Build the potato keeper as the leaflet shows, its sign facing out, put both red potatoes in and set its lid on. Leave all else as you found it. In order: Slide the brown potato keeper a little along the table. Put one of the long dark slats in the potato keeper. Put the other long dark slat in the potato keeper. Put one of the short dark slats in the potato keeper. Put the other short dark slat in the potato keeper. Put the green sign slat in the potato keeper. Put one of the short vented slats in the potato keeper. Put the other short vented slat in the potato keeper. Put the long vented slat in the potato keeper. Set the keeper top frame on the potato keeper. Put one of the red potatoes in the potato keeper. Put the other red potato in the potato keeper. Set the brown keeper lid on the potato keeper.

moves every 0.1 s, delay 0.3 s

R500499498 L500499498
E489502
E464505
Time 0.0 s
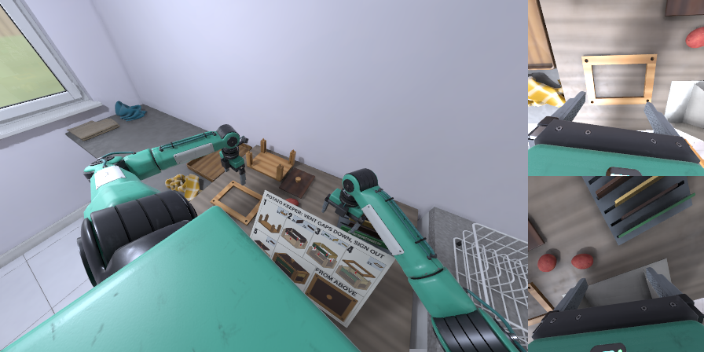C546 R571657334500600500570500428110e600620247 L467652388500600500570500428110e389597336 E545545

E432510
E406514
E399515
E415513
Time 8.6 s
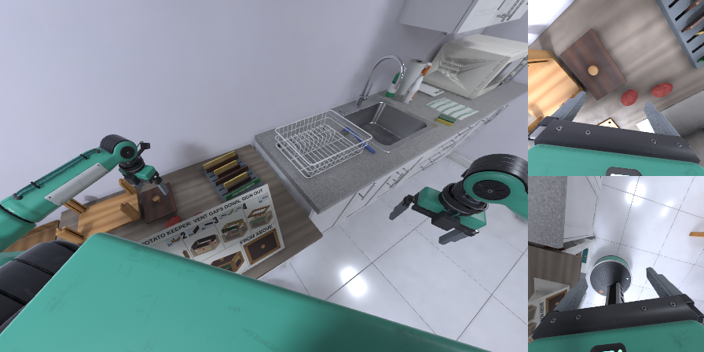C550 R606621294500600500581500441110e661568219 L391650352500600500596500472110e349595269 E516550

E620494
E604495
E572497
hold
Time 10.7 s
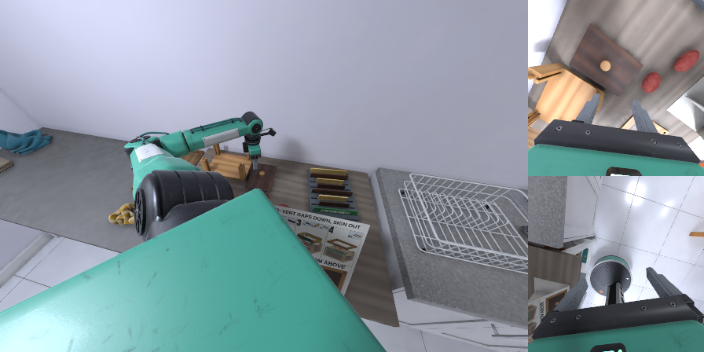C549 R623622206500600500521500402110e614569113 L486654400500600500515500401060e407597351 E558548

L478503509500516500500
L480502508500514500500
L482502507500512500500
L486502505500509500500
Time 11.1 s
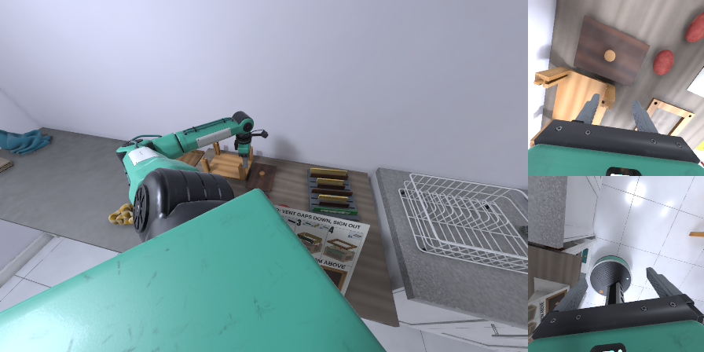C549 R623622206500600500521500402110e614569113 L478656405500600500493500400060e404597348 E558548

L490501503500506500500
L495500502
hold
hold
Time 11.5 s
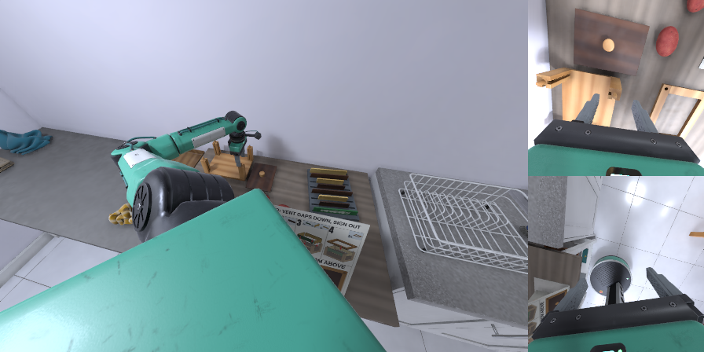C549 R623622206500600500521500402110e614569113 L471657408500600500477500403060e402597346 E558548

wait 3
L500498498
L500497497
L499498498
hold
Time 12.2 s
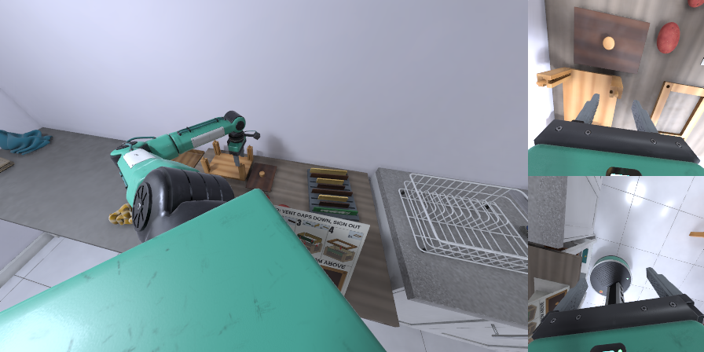C549 R623622206500600500521500402110e614569113 L470657408500600500476500403060e402597345 E558548

hold
L500504499
L501511499
L501517499501500500500
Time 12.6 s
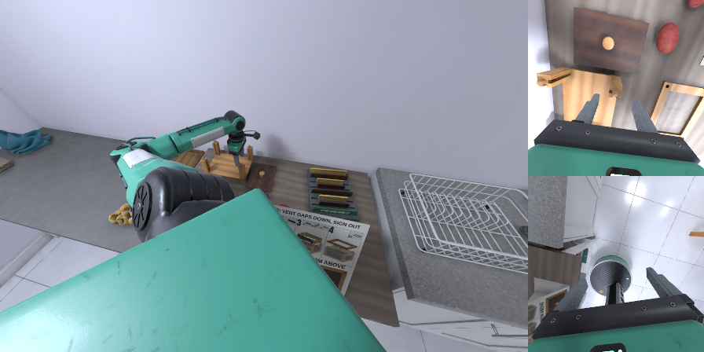C549 R623622206500600500521500402110e614569113 L470657408500600500476500403060e401597345 E558548

L500522499
L500525499e504500504
L500524500
L500518500
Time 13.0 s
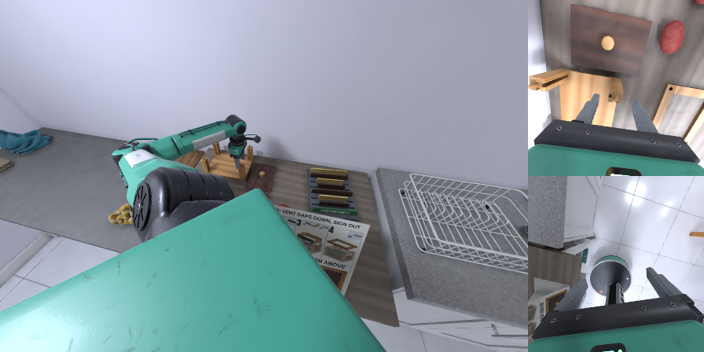C549 R623622206500600500521500402110e614569113 L471664408500600500476500403060e402599345 E558548

L500511499
L500504498
hold
L499499499
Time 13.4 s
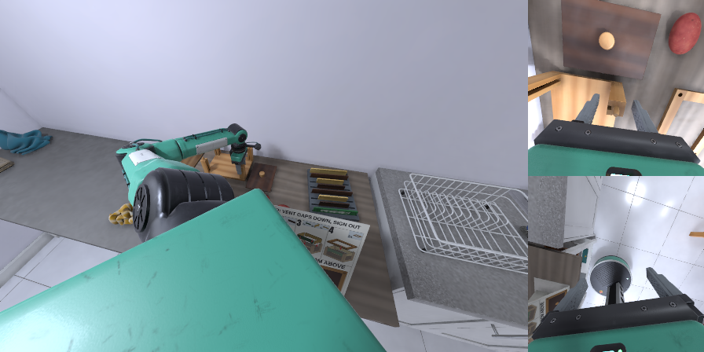C549 R623622206500600500521500402110e614569113 L471672408500600500476500403060e403599346 E558548

hold
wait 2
L500499499500500500460
L499499499500500500460
L499499499500500500460
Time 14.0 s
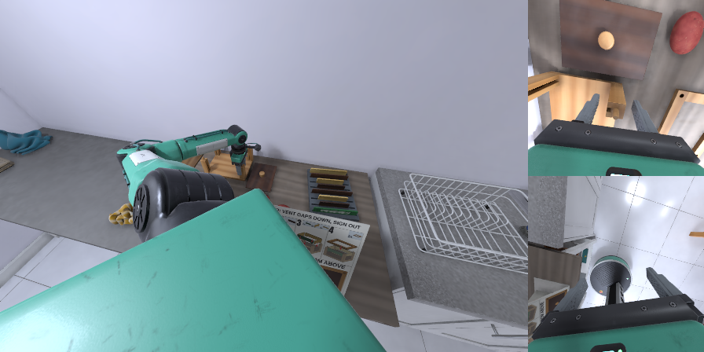C549 R623622206500600500521500402110e614569113 L471673408500600500476500403060e403599346 E558548

L499499499500500500465
hold
hold
hold
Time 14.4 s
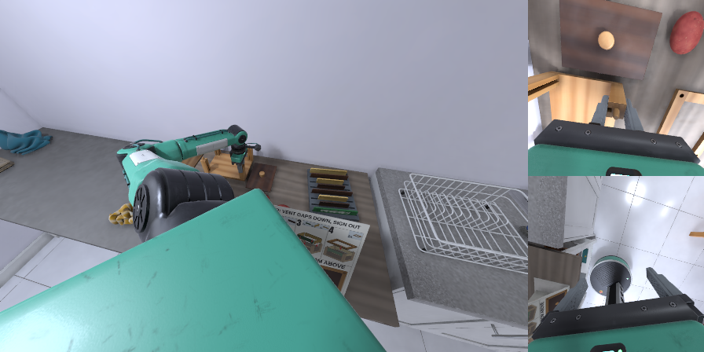C549 R623622206500600500521500402110e614569113 L471673408500600500476500403028e404599346 E558548

hold
L499499497
L499499495
L499499494
L499499493
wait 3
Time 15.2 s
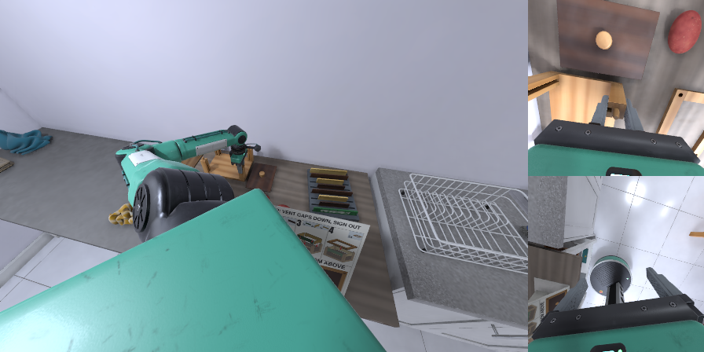C549 R623622206500600500521500402110e614569113 L471673407500600500475500403028e403600345 E558548

L498499495
L497498491
L497498487
L496499485
L496499483
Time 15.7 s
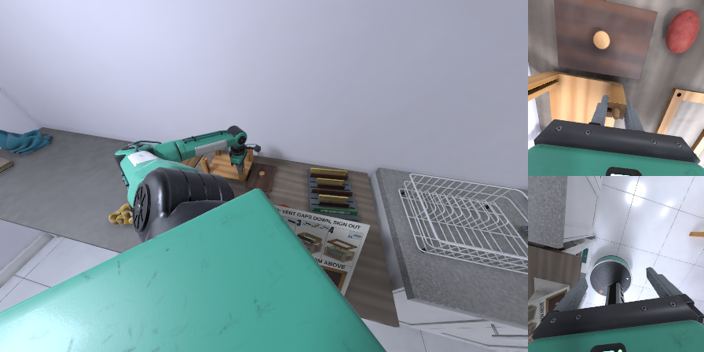C549 R623622206500600500521500402110e614569113 L470673405500600500475500403028e402600344 E558548

L495499483
L496499486
L497499487
L498499490
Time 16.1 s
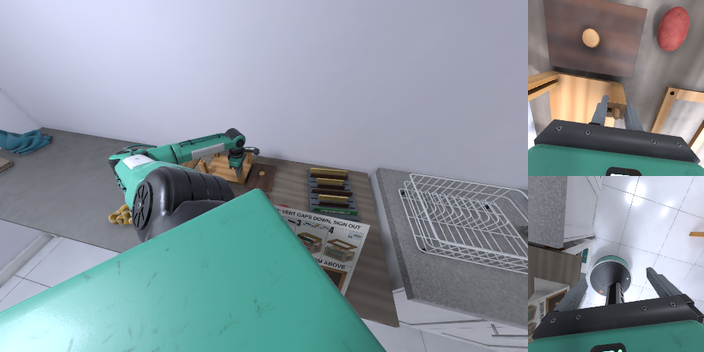C549 R623622206500600500521500402110e614569113 L469673400500600500475500403028e399601340 E558548

L498499492
hold
hold
hold
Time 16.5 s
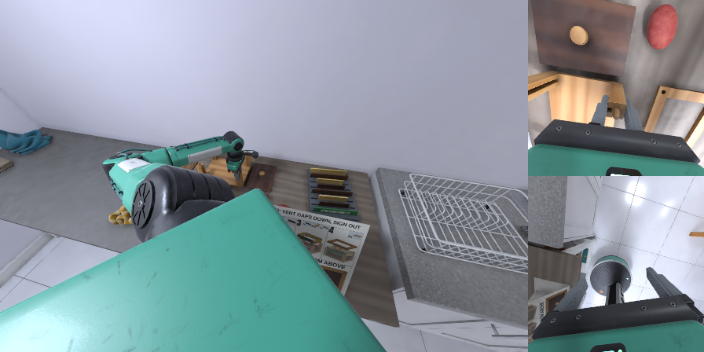C549 R623622206500600500521500402110e614569113 L468673395500600500475500403028e397602337 E558548

L500499498500499500522
hold
hold
hold
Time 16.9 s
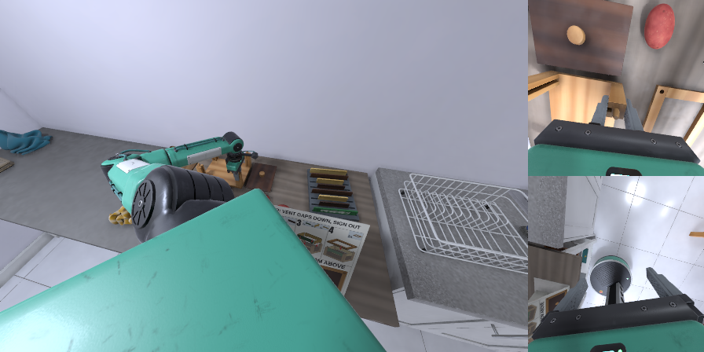C549 R623622206500600500521500402110e614569113 L468673395500600500475500403032e397602337 E558548

hold
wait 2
L499484500
L499468500
L499462500
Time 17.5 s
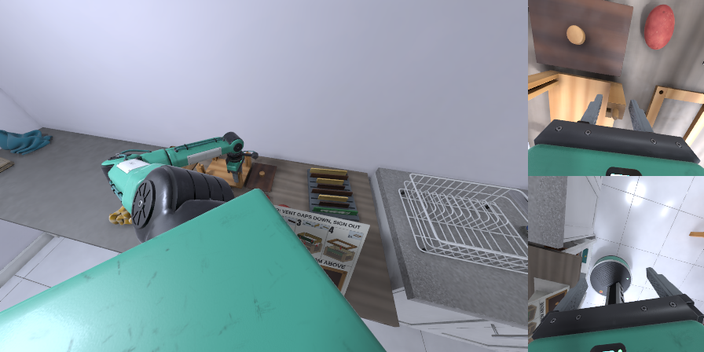C549 R623622206500600500521500402110e614569113 L468673395500600500476500403050e397602337 E558548

L498465499
L499478499
L499492499
hold
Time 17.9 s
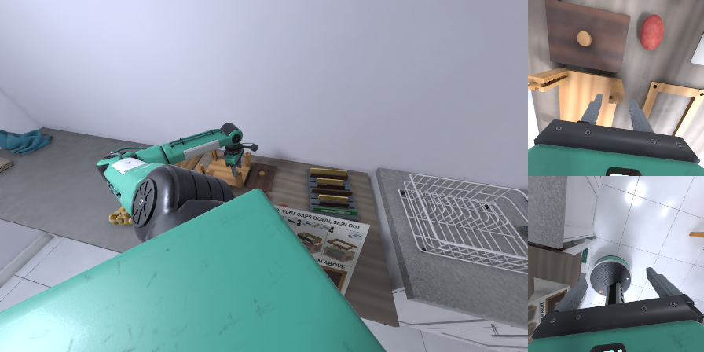C549 R623622206500600500521500402110e614569113 L468661395500600500476500403050e396600337 E558548

L499499499
L501499498500500500474
L509499497501499500500
L520499496
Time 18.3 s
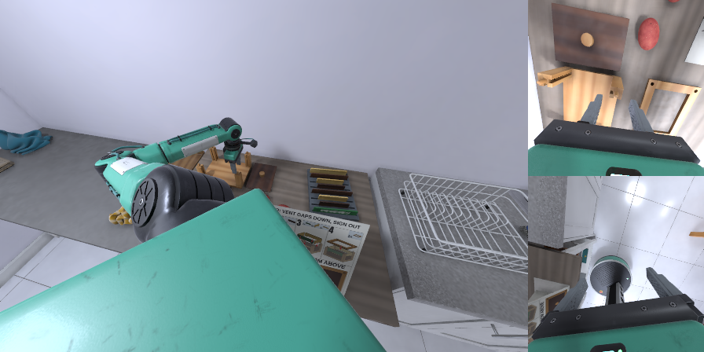C549 R623622206500600500521500402110e614569113 L467657395500600500476500403050e395599336 E558548

L533499494500499500500
L542499493
L546500493500499500500
L546500494500498499500e527479536
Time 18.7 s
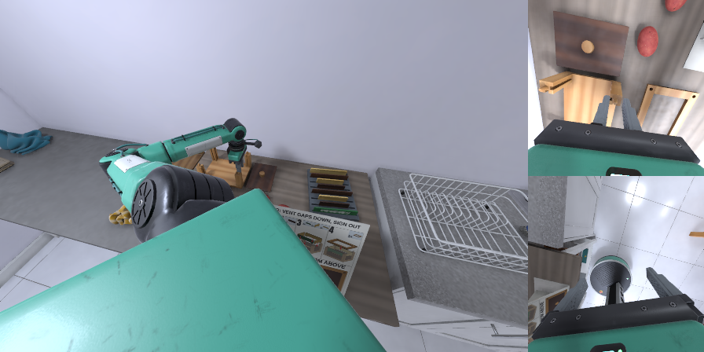C549 R623622206500600500521500402110e614569113 L476657394500600501477500403024e399598342 E558548

L544500493500498499500
L542499492e532465537
L535499493500499499500e530466532
L526498496
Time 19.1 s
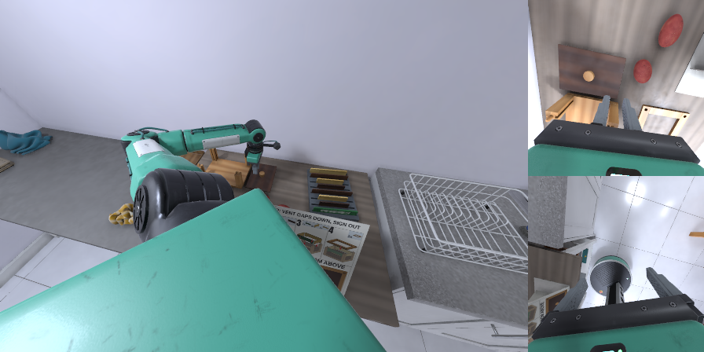C549 R623623206500600500521500402110e614569113 L495658391499600500479500402024e410589357 E558548

L521499496500499499500e517514507
L522500496
L528500495500499499500
L538499494
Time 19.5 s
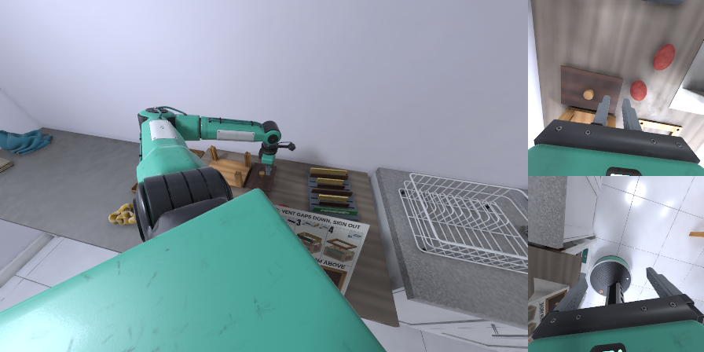C549 R623622206500600500521500402110e614569113 L508658389499600501480500402024e420583366 E558548

L545498493500499500500
L546499492500498500500
L542499493
L535499494
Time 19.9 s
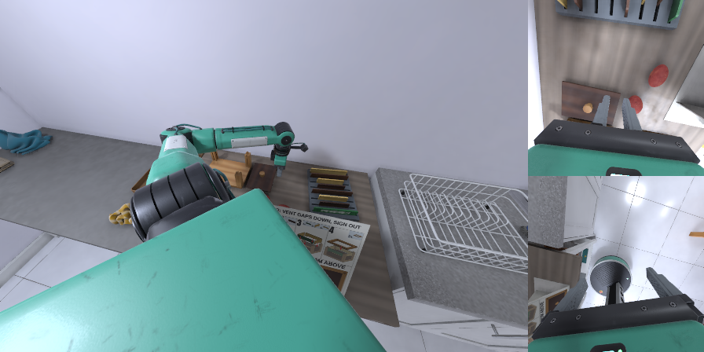C549 R623622206500600500521500402110e614569113 L524658387500600500482500402024e433602366 E558548

L526499495501499500500
L518498496
L510498498
L504499499
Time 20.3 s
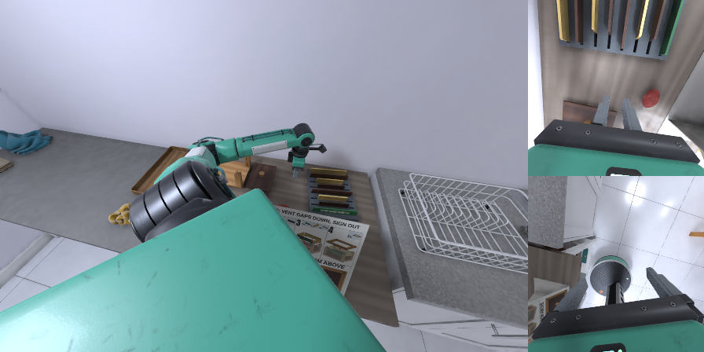C549 R623622206500600500521500402110e613569113 L539658384499600500484500401024e448612366 E558548

hold
hold
hold
hold
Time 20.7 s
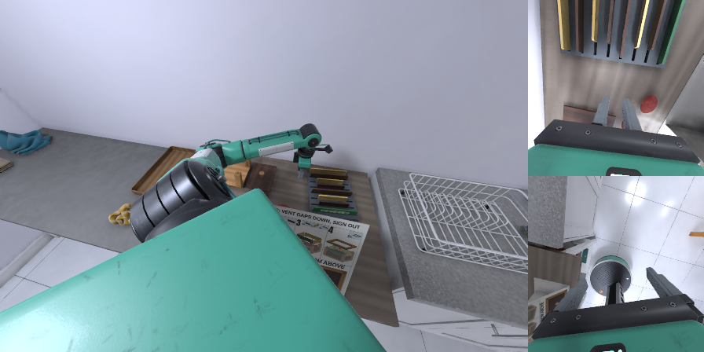C549 R623622206500600500521500402110e614569113 L542658384499600501484501401024e452614366 E558548

hold
L498499500
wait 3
Le501497502
Le498486508
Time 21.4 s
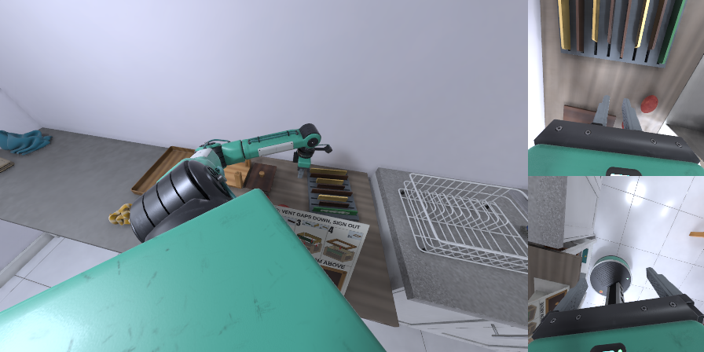C549 R623622206500600500521500402110e614569113 L542658384500600501484501401024e451613366 E558548

Le497476513
L499499500e497472514
Le499472513
Le500474511
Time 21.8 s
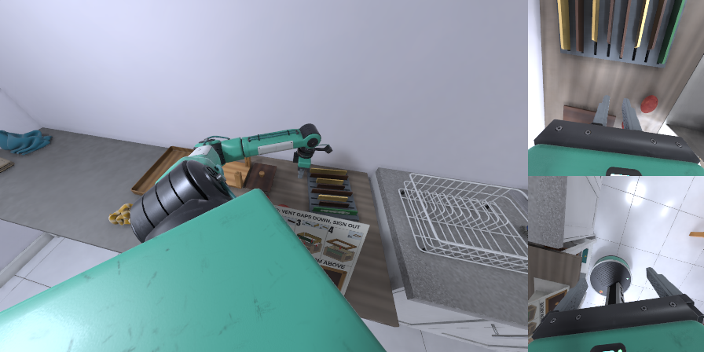C549 R623622206500600500521500402110e614569113 L542658384499600501484501401024e450608369 E558548

Le501475510
Le502477509
Le502478508
Le503479507
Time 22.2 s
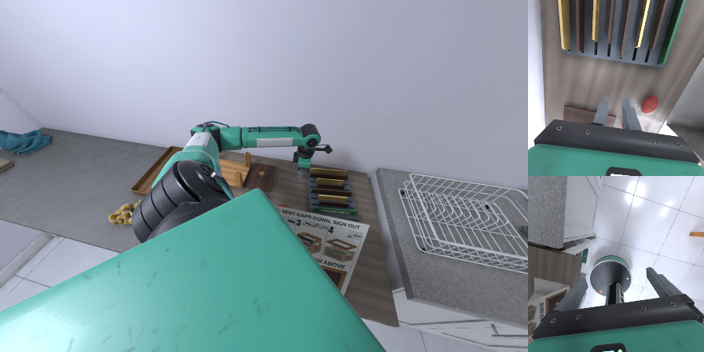C549 R623622206500600500521500402110e614569113 L542658384499600501484501401024e450596374 E558548

Le504480506
Le504482506
Le504482505
L499499499e505483505
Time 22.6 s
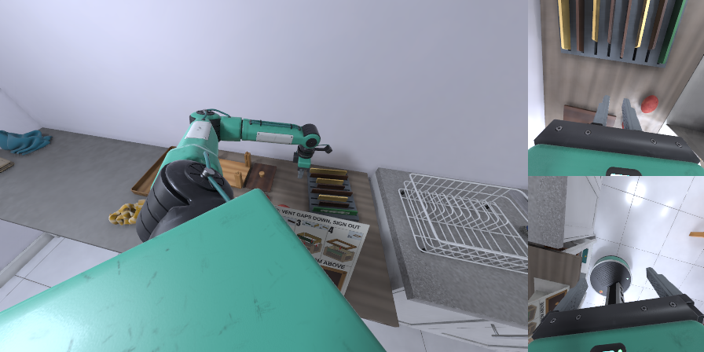C549 R623622206500600500521500402110e614569113 L542658384499600501484501401024e450589376 E558548

Le505482504
hold
hold
hold
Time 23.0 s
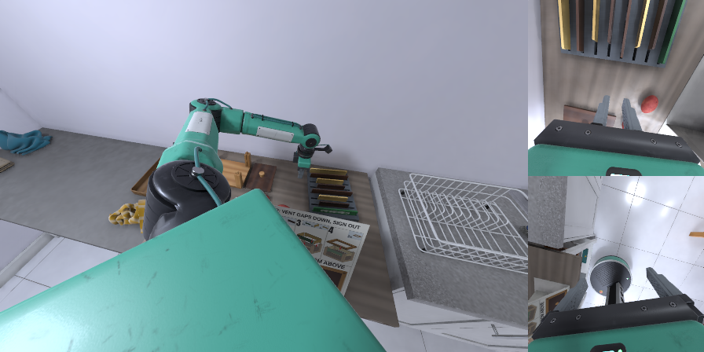C549 R623622205500600500521500402110e614569113 L542658384500600501484501401024e452579379 E558548

hold
L509499498
L519499496500499500500
L531500495e531506504
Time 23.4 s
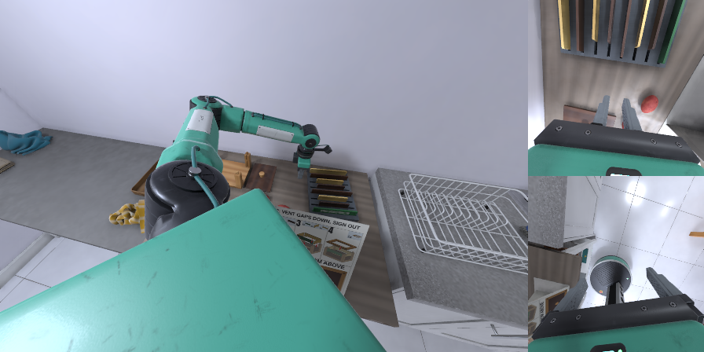C549 R623623205500600500521500402110e614569113 L542658384500600501484501401024e452578379 E558548

L539501494500499499500
L543500493500499499500
L542500493500499500500
L541501493500499500500
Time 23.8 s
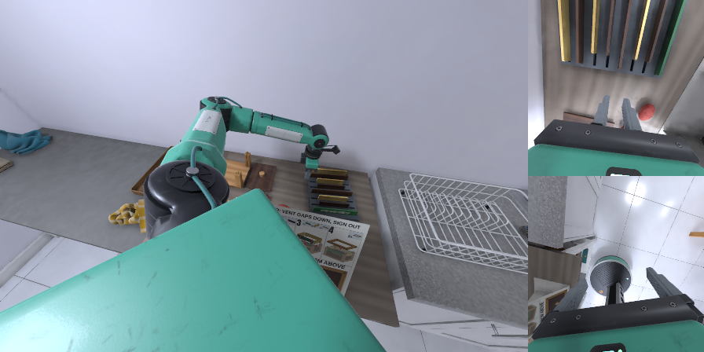C549 R623622205500600500521500402110e614569113 L554657382500600500485500401024e464580380 E558548

L541501493
L537500494500499499500
L531499495
L523499496
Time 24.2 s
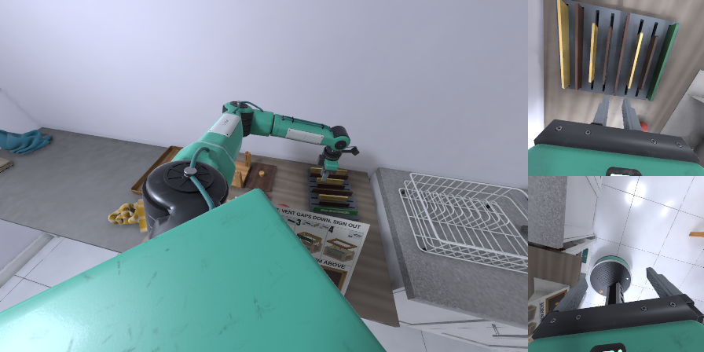C549 R623622205500600500521500402110e613569113 L573658380500600500487500401024e481584379 E558548

L516500497
L508500498500499500500
hold
hold
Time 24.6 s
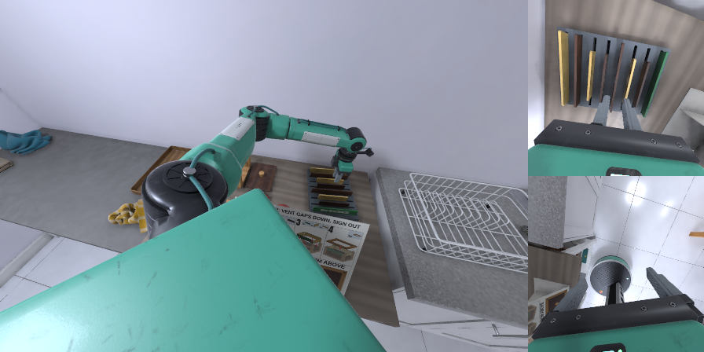C549 R623622205500600500521500402110e613569113 L584659378500600500487500401024e491586377 E558548

hold
L499507501e504500498
L500515501
L500524500
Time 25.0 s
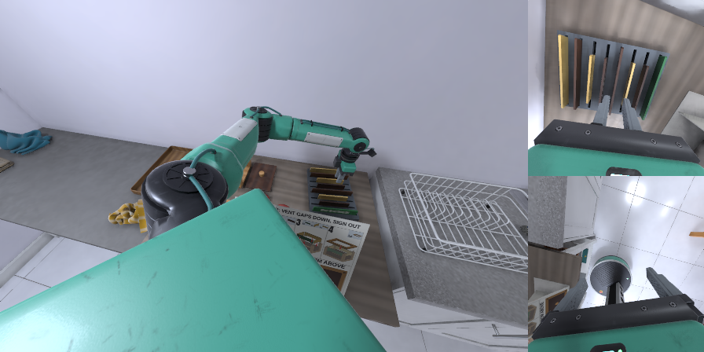C549 R623622205500600500521500402110e613569113 L585659378500600500488500401024e493586376 E558548

L499531499
L499534499
L499534499
L499530499
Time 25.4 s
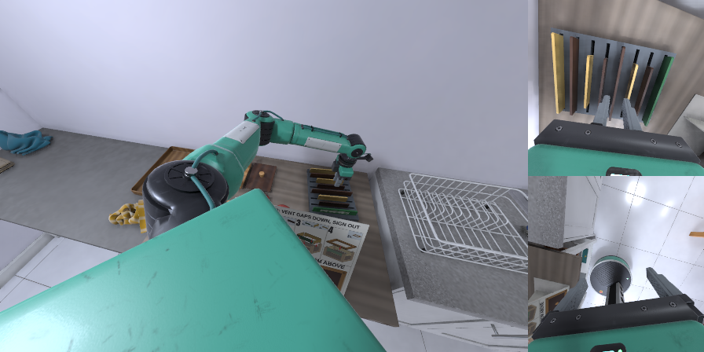C549 R623623205500600500521500402110e613569113 L585668378500600500488500401024e494589375 E558548

L500524500
L500517501
L499511500
L499505500
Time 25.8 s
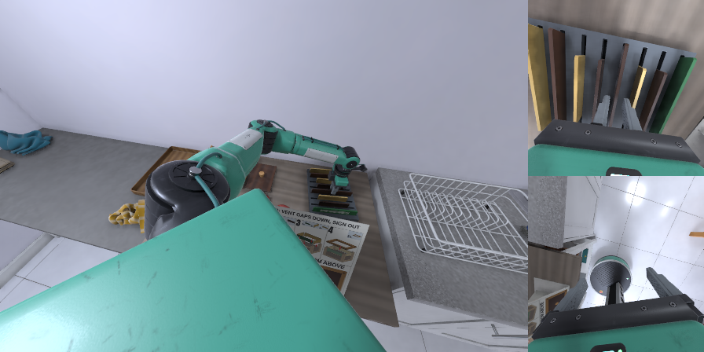C549 R623622205500600500521500402110e613569113 L585683378500600499488499401024e497597372 E558548

L499501500
hold
hold
L499499500500500500476
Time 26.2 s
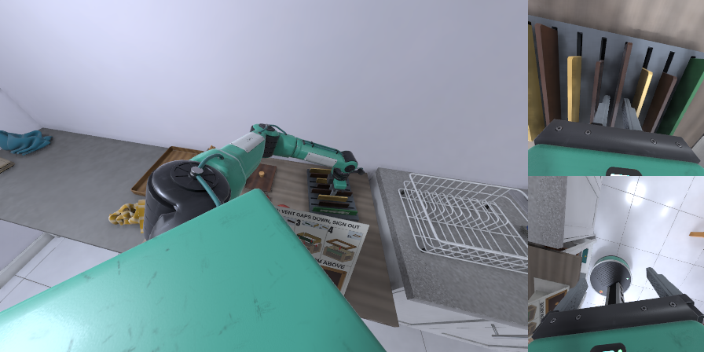C549 R623622205500600500521500402110e613569113 L585686378500600500488500401024e498598371 E558548

hold
hold
hold
hold
hold
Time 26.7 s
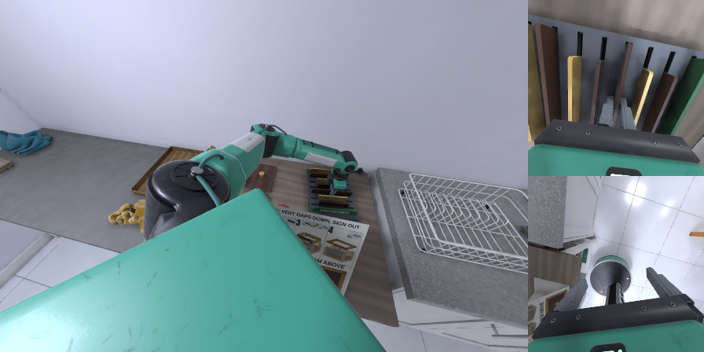C549 R623622205500600500521500402110e613569113 L585686378500600500488500401005e498598371 E558548

L499489499e501493503
L499477498
L499465499
L499458500
L496456500500500500500
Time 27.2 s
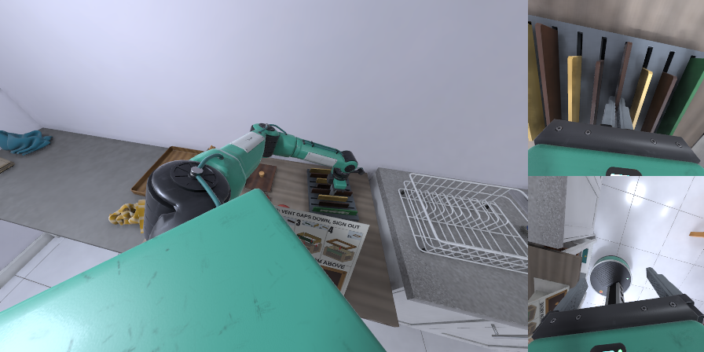C549 R623622205500600500521500402110e613569113 L585683378500600500488500401005e497595372 E558548

L492458500
L486465500e486482508
L480471501
L471480502500501500500
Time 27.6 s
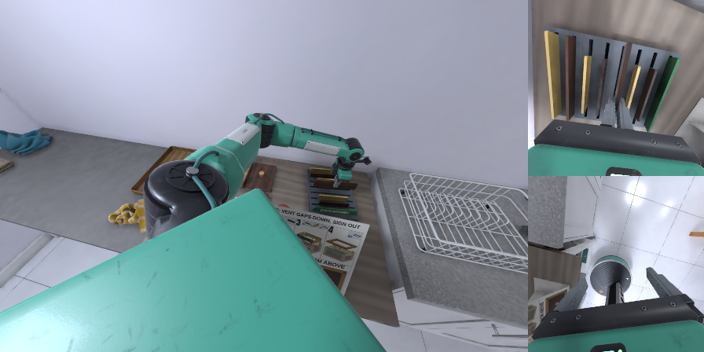C549 R623622205500600500521500402110e613569113 L584666378500600500488500401005e492588376 E558548

L464488503500502500500
L458493504500502500500
L455496506499502500500
L454498506499502500500
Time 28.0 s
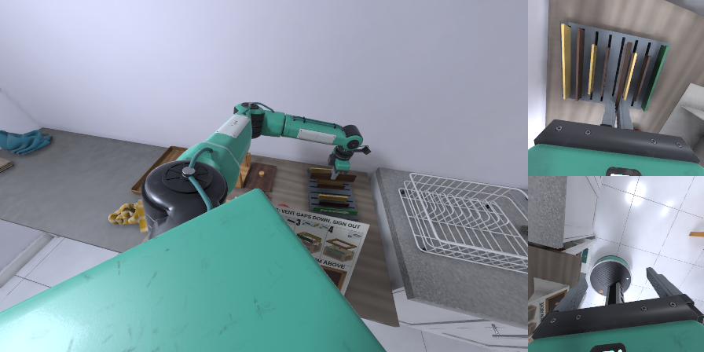C549 R623622205500600500521500402110e613569113 L576655379501600500488500401005e484583379 E558548

L454498505500502500500
L453498504500502501500
L453497503500502501500
L454496502
